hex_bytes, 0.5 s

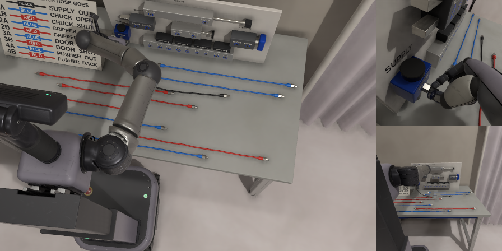R -288 1387 786, -3 84 54, 96 17 -21, 0, tips 11 30 104, 14 47 104, 6 38 53, -9 36 46. Base. Camera 2281, -2 95 30, 100 2 0

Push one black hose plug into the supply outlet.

7B68027E17EE8577A0F767706518DC79A9928E8800800800800800800804800801
